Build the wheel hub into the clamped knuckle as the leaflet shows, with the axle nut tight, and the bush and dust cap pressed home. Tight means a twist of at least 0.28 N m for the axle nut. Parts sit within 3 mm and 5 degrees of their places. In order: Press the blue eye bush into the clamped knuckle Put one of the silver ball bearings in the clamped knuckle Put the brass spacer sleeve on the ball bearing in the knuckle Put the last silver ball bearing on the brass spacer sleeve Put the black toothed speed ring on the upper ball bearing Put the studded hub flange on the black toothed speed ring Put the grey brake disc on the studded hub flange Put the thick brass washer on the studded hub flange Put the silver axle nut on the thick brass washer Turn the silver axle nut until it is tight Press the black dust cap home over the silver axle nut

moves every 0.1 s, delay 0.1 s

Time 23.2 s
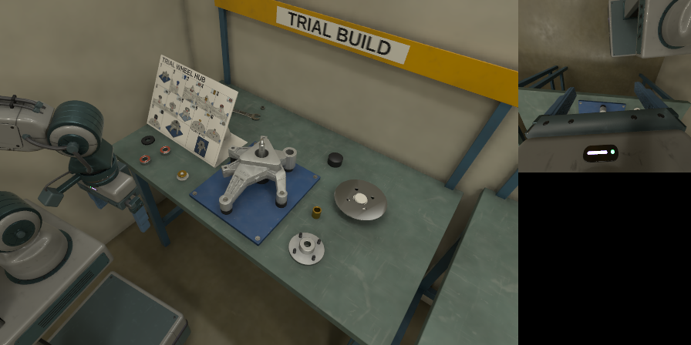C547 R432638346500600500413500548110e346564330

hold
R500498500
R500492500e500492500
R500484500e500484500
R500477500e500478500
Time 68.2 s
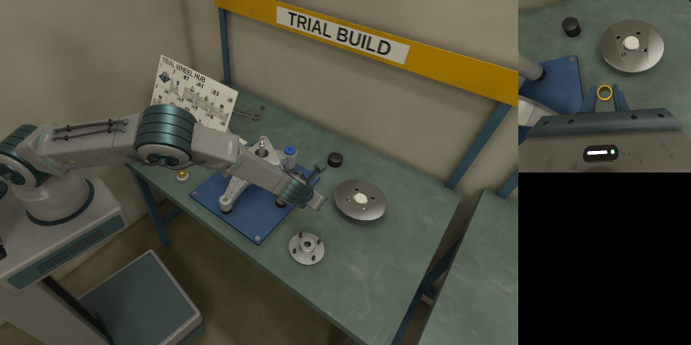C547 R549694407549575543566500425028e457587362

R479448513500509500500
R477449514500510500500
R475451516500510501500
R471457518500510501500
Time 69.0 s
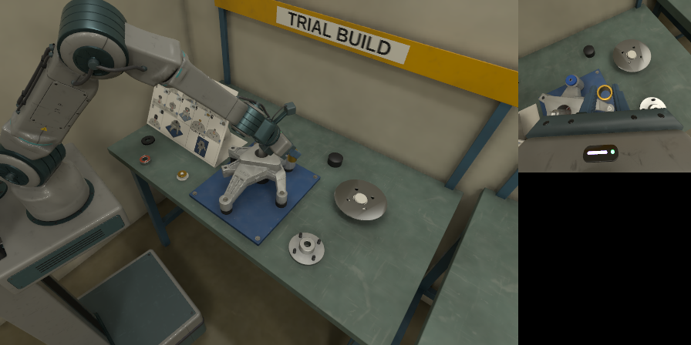C547 R526659422559575529544500410028e433553377

R452500530500509500500e485488510
R454500529500508500500
R455500529500507501500
R461501524500507501500
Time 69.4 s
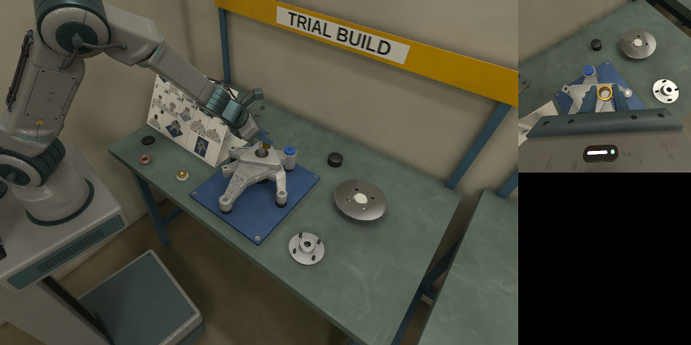C547 R507659434562575521532500405028e427549382

R471500517500505500500
R483500511500503500500
R493500505
R499500501
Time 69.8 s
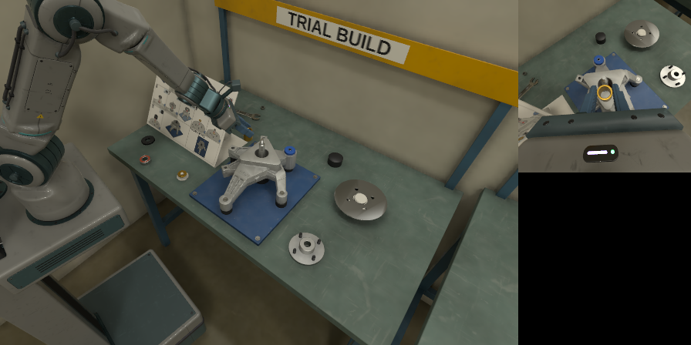C547 R496659441563575517526500404028e425547386

hold
hold
R511501503
R522502506
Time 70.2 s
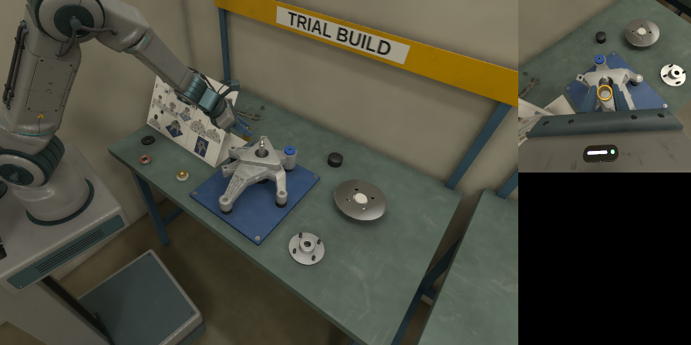C547 R496659441563576517526500404028e425548386

R529504507
R528505506
R518509504
R508513502
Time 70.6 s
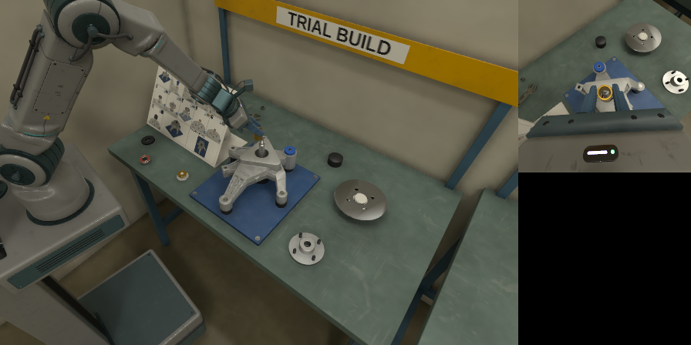C547 R507661444563576517526500404028e432552388

R502516501
R500517500
R500519500
R499522500
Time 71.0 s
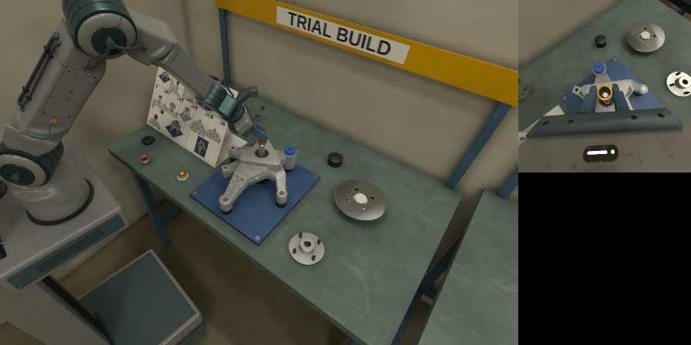C547 R508668444563576517526500404028e437557388

R500525500
R500525500
R500523500e518520495
R500519500e515517495
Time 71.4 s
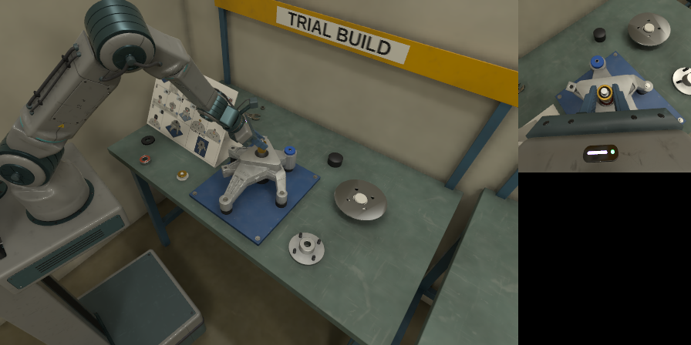C547 R508678444563576517526500404028e444565387

R500512500e509511497
R500504500e503504499
hold
hold
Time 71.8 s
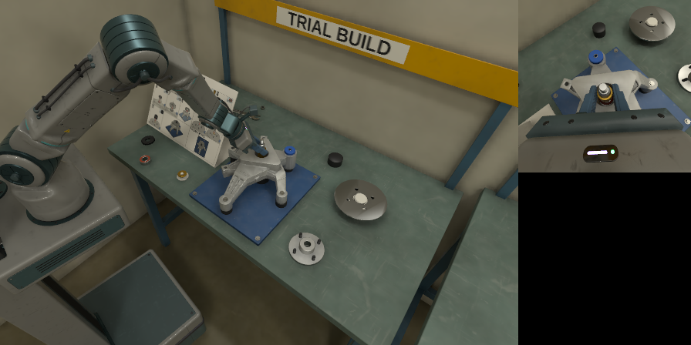C547 R508682444563576517526500404028e447567386

R500500500500500500525
hold
R500500500
hold
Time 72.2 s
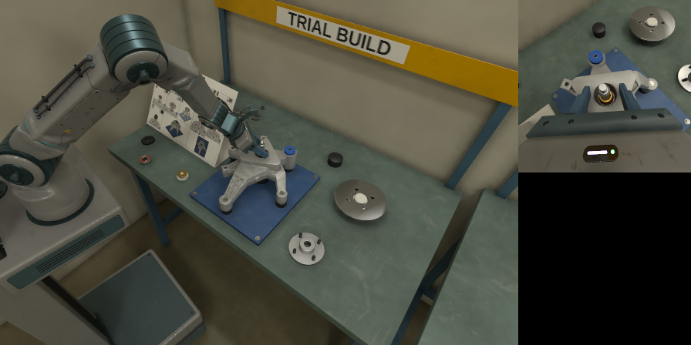C547 R508682444563576517526500404053e447567386

R499493500
R497481499
R492466500
R487454503
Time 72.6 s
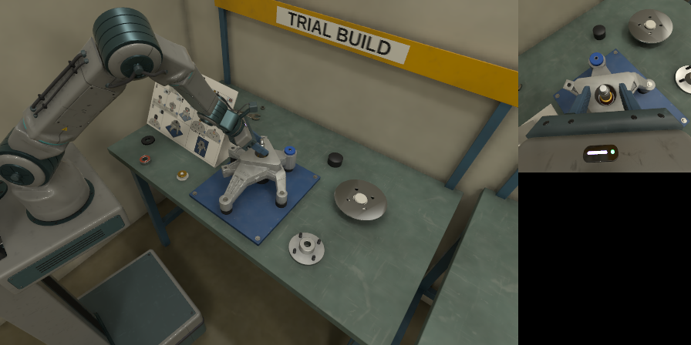C547 R507675444563575517526500404053e441562387

R479453512500501502515
R470460523501501504500
R462470532501501506500e467477515
R458478535501501507500e475484512
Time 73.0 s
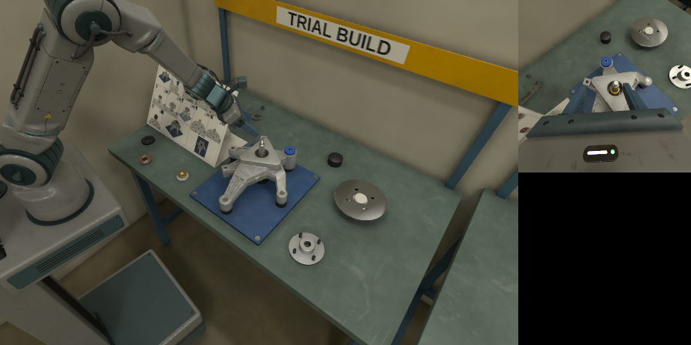C547 R496658452560578518525502403068e426549392

R455485536501502507500e481490512
R452492535500502506500e485494514
R449497533499502505500e488496515
R448502529499502505500
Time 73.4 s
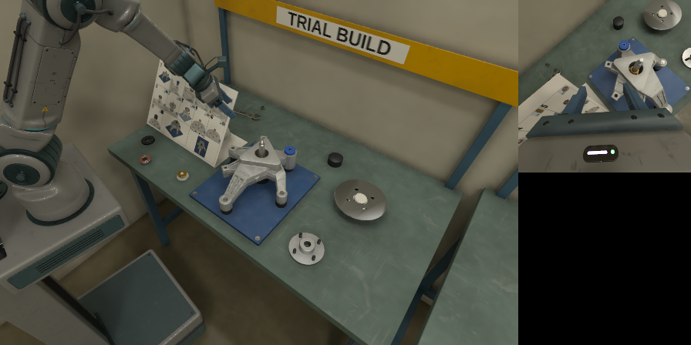C547 R476654466554583517523505403068e419545398

R447506525499502505500
R445510521498502504500
R444512518498502502500
R444514515497502501500
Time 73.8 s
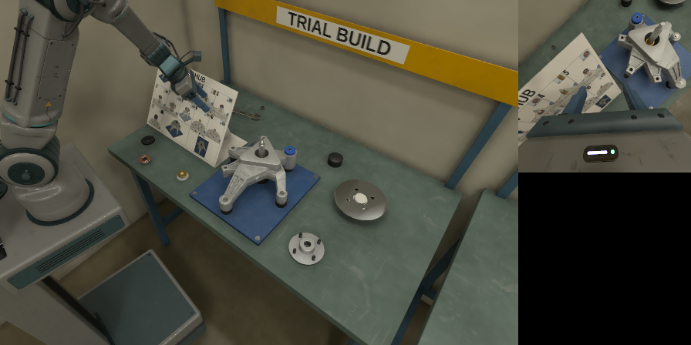C547 R454658476550586513519504402068e415545406

R444517511497502501500
R445520507497502500500e496508527
R446523503498502499500e496511530
R447524500498501497500e493513534
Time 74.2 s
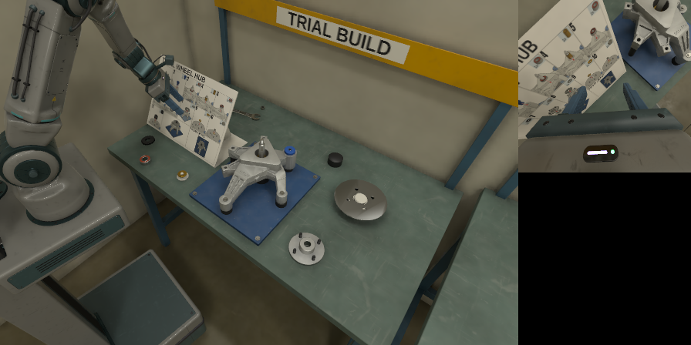C547 R429667479551586508516500401068e413548417

R448527496498501496500e490516538
R450530493499501495500e489520542
R454534491500501494500e487526546
R457536489500500493500e484532550
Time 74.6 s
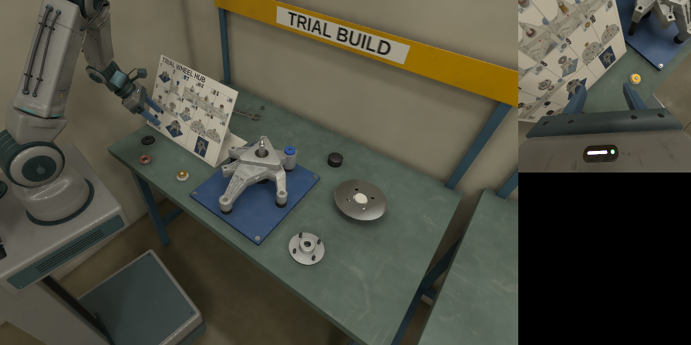C547 R411677477557582506515497401068e408556434

R461540489501500492500e481539552
R465544489502500492500e478545553
R470547489503500492500e475551551
R474547490503499493500e473554546
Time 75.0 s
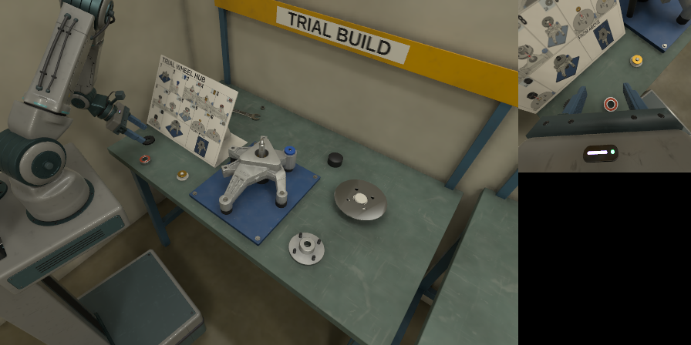C547 R397695473566575508515498401068e400574455

R480542491503499494500
R486531493502499496500
R491519495502500498500
R496508498501500499500
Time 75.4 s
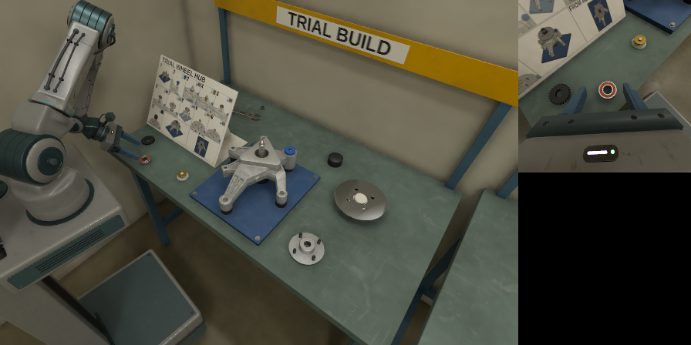C547 R390709470571570512516500401068e391590466

hold
hold
hold
R505507499
R511514499
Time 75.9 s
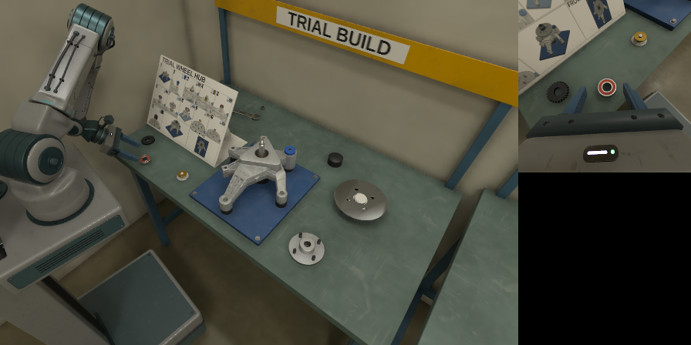C547 R390710470571569512516500401068e391591467

R513518499
R512516500
R508511500
R505507500
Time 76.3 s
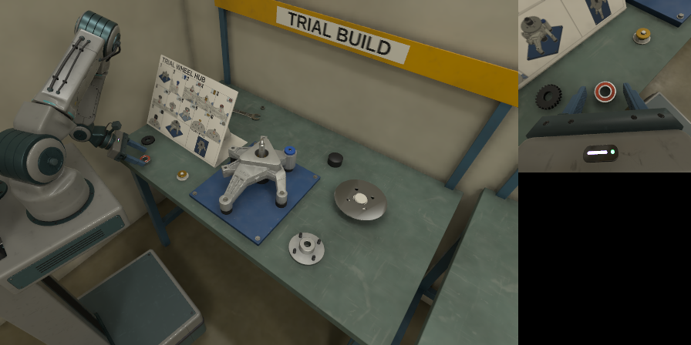C547 R395716469571569511516500401068e393597468

hold
hold
hold
R500500500500500500460
R500500500500500500460
